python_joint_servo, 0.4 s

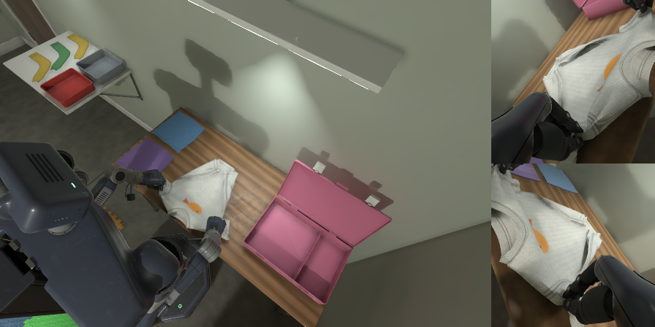R joints -2 -31 11 127 31 -67 -43, 297 -170 67, 3 1 -100, 84 54 3, 0, tips 16 40 124, 22 51 126, 7 49 126, -13 47 121, -27 49 109. L joints 3 -31 6 127 29 -67 -44, 297 161 69, 3 -2 -100, -84 54 -3, 0, tips 15 -39 125, 22 -51 126, 2 -48 125, -13 -47 122, -27 -49 109. Torso joints 605. Base. Camera 126 -399 1161, 43 25 -87, 59 -81 6
right.servo_j([-0.033, -0.538, 0.189, 2.212, 0.538, -1.162, -0.756])
right.gripper.move(0.000)
right.move_thumb(0.016, 0.040, 0.124)
right.move_index(0.022, 0.051, 0.126)
right.move_middle(0.007, 0.049, 0.126)
right.move_ring(-0.013, 0.047, 0.121)
right.move_little(-0.027, 0.049, 0.109)
left.servo_j([0.047, -0.536, 0.108, 2.218, 0.510, -1.171, -0.769])
left.gripper.move(0.000)
left.move_thumb(0.015, -0.039, 0.125)
left.move_index(0.022, -0.051, 0.126)
left.move_middle(0.002, -0.048, 0.125)
left.move_ring(-0.013, -0.047, 0.122)
left.move_little(-0.027, -0.049, 0.109)
torso.move(0.605)
base.move(0.000, 0.000, 0.000)

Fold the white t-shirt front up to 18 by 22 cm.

right.servo_j([-0.040, -0.427, 0.228, 2.266, 0.540, -1.321, -0.709])
right.move_thumb(0.020, 0.076, 0.105)
right.move_index(0.019, 0.028, 0.115)
right.move_middle(0.005, 0.039, 0.120)
left.servo_j([0.038, -0.419, 0.127, 2.273, 0.496, -1.331, -0.706])
left.gripper.move(0.001)
left.move_thumb(0.019, -0.075, 0.106)
left.move_index(0.018, -0.028, 0.115)
left.move_middle(0.005, -0.039, 0.120)
left.move_little(-0.028, -0.050, 0.109)
